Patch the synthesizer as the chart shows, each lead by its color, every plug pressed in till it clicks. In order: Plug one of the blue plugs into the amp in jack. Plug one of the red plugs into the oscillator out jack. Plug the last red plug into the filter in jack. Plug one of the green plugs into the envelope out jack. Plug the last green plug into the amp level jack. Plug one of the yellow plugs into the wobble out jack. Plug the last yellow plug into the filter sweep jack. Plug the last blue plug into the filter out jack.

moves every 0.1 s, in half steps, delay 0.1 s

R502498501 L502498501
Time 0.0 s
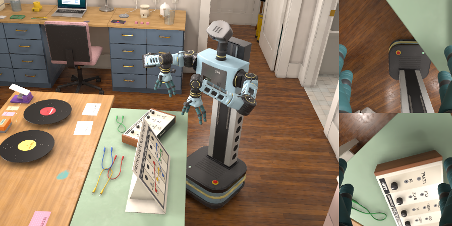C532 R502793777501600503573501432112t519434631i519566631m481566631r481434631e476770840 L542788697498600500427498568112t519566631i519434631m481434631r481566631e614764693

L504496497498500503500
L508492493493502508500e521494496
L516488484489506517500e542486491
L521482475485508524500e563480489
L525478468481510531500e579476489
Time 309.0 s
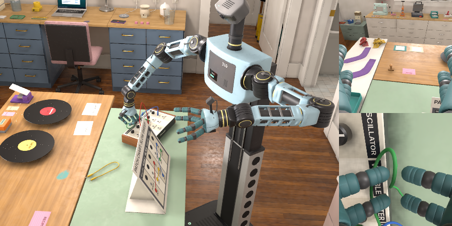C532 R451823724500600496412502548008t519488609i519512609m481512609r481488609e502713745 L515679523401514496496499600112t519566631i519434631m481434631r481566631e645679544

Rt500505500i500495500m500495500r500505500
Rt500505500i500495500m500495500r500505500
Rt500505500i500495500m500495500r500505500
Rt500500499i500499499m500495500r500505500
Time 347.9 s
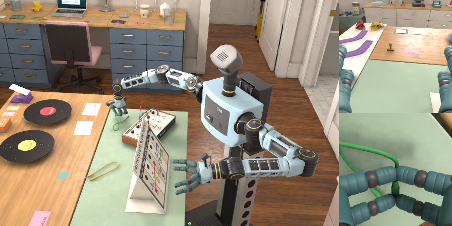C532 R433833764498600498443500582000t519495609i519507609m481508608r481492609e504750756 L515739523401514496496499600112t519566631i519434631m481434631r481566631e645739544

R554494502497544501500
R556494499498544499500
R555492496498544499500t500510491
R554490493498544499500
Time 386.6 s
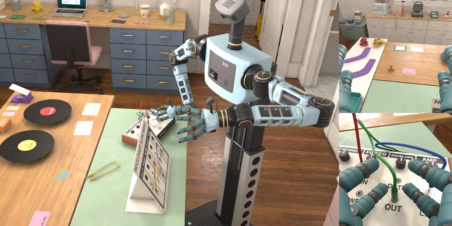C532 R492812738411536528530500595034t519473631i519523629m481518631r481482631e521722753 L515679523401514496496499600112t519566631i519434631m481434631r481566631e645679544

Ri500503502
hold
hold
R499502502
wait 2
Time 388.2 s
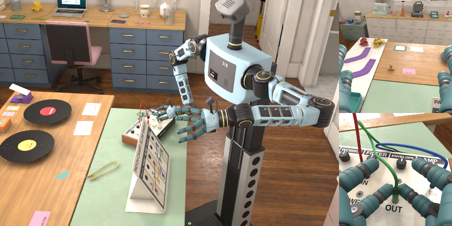C532 R492812737411536528530500595038t519473631i519527631m481509629r481490629e521723753 L515679523401514496496499600112t519566631i519434631m481434631r481566631e645679544

hold
hold
hold
R502502501
R502504501
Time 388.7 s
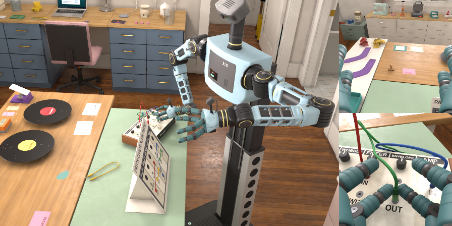C532 R492812737411536528530500595038t519473631i519527631m481509629r481490629e521723753 L515679523401514496496499600112t519566631i519434631m481434631r481566631e645679544

R502508501
R502510501
R502512501
R502512501
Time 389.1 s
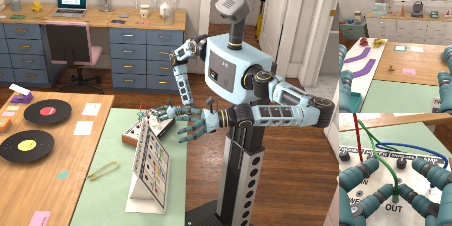C532 R492812737411536528530500595038t519473631i519527631m481509629r481490629e522723752 L516679523401514496496499600112t519566631i519434631m481434631r481566631e645679544

R501512503
R501512503
Rm500491496
hold
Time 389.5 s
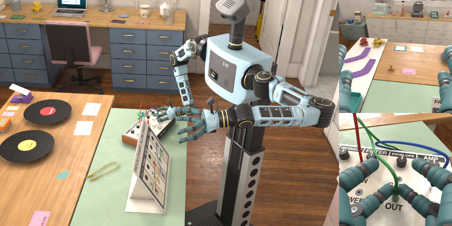C532 R492814737411536528530500595038t519473631i519527631m481509629r481490629e522724752 L516679523401514496496499600112t519566631i519434631m481434631r481566631e645679544

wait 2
R501502503
R501498503
R501496503
R501494503
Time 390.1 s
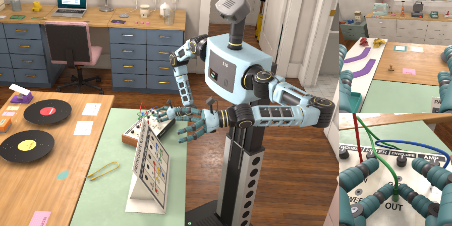C532 R492814737411536528530500595038t519473631i519527631m481509629r481491629e522724752 L515679523401514496496499600112t519566631i519434631m481434631r481566631e645679544

R502494501
R503494502
hold
hold
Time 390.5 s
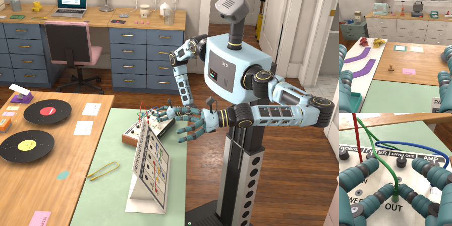C532 R492813738411536528530500595038t519473631i519527631m481509629r481491629e522723752 L515679523401514496496499600112t519566631i519434631m481434631r481566631e645679544

hold
R502498501
hold
hold
R504496500
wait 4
Rt500494491i500505486m500532502r500469502
Rt500498482i500502482m500535502r500465502
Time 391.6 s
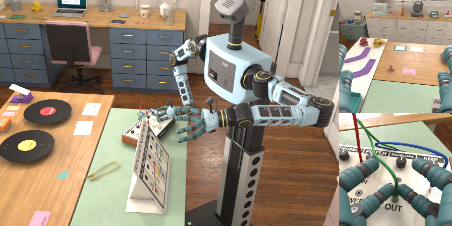C532 R492813738411536529530500595042t519471626i519529625m481521631r481479631e522723752 L515679523401514496496499600112t519566631i519434631m481434631r481566631e645679544

Rt500500483i500500483
Rt500504488i500497488
Rt500497501i500502500m500500496r500500496
Rt500503500i500494499m500484491r500516491
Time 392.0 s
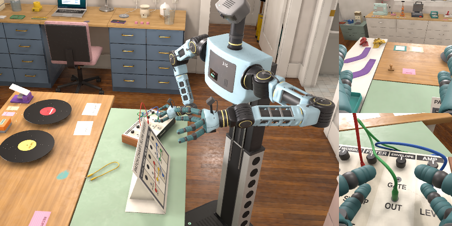C532 R492812738411536528530500595039t519472612i519527612m481542631r481458631e522723752 L515679523401514496496499600112t519566631i519434631m481434631r481566631e645679544

Rt500502497i500498497m500490484r500510484
Rt500502497i500499497m500491484r500509484
Rt500501497i500501497m500496487r500504487
Rt500501499i500499499m500500497r500500497
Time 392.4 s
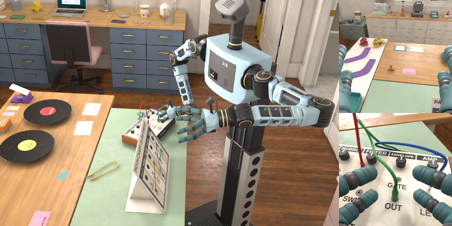C532 R492813737411536528530500595035t519475610i519525610m481527613r481473613e522723752 L515679523401514496496499600112t519566631i519434631m481434631r481566631e645679544

Rt500506497i500491496m500494500r500505500
Rt500501500i500500499m500498498r500502498
Rt500499500i500502500m500499497r500501497
hold
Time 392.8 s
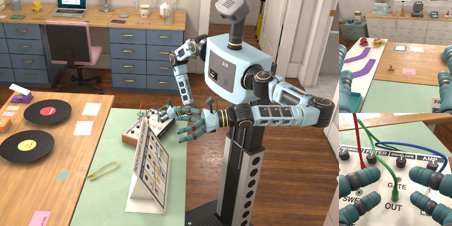C532 R492813737411536528530500595030t519477609i519523609m481525612r481475612e522723752 L515679523401514496496499600112t519566631i519434631m481434631r481566631e645679544

Ri500501501m500501500r500499500
Ri500501500m500499498r500501498
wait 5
R510494494497504505500
R519486490496506507500
R529474489499500502500
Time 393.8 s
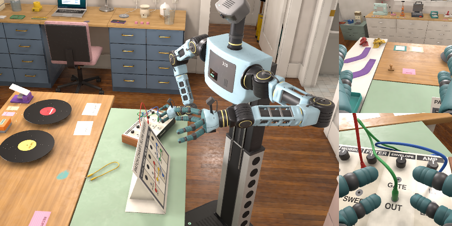C532 R493812737411536529531500595033t519475609i519525609m481525609r481475609e522724752 L515679523401514496496499600112t519566631i519434631m481434631r481566631e645679544

R532464495503492490500
R527464506509484480500
R518470512511478472500
R514476517513474468500
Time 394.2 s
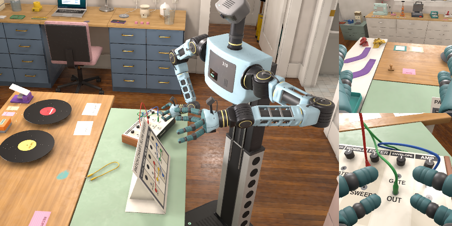C532 R497807736412540526528497596033t519475609i519525609m481525609r481475609e521718756 L515679523401514496496499600112t519566631i519434631m481434631r481566631e645679544

R510478519514472467500
R510478519515472465500
R510476519515472465500
R510474519515470465500
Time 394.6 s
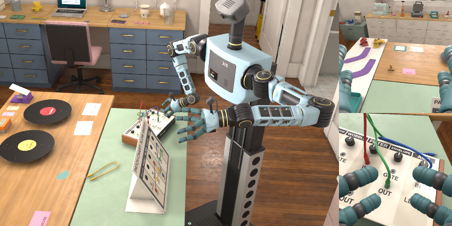C532 R499804739418555517510485598033t519475609i519525609m481525609r481475609e517707760 L515679523401514496496499600112t519566631i519434631m481434631r481566631e645679544

R511472522515470465500
R509472521517470466500
R506470522516470468500
R502468522516468468500
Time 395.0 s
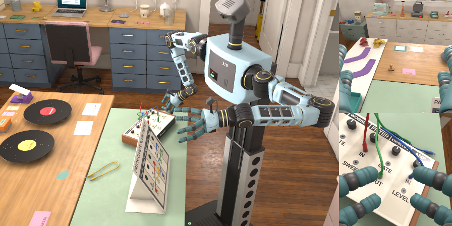C532 R501801742426567511494477597033t519475609i519525609m481525609r481475609e514694762 L515679523401514496496499600112t519566631i519434631m481434631r481566631e645679544

R496466523515466469500
R489466524516464470500
R482468524516464472500
R474470527516462475500
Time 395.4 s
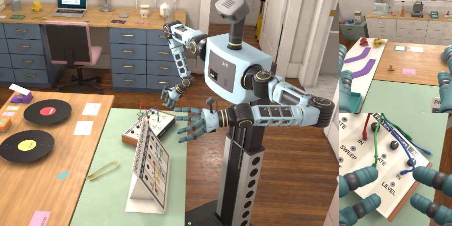C532 R500796745437577505472472592033t519475609i519525609m481525609r481475609e512680762 L515679523401514496496499600112t519566631i519434631m481434631r481566631e645679544

R468470528516462475500e503418490
R465472531515462474500
R465474531514462476500
R465476531512462475500
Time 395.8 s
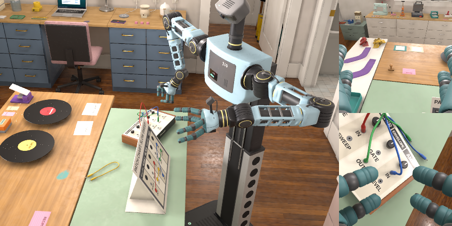C532 R496792749447585500451469582033t519475609i519525609m481525609r481475609e513668761 L515679523401514496496499600112t519566631i519434631m481434631r481566631e645679544

R463478530512460475500
R461480529512460475500
R461484524510460474500
R461486524509460475500
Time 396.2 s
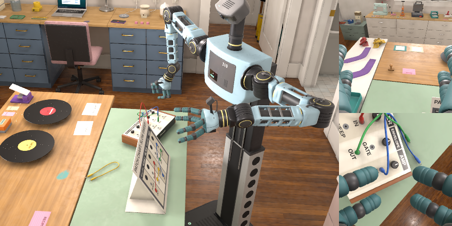C532 R490789753459591496431472567033t519475609i519525609m481525609r481475609e512661758 L515679523401514496496499600112t519566631i519434631m481434631r481566631e644679544

R461486522509460475500
R462486520508460477500
R462486520506458476500
R463488518505458478500
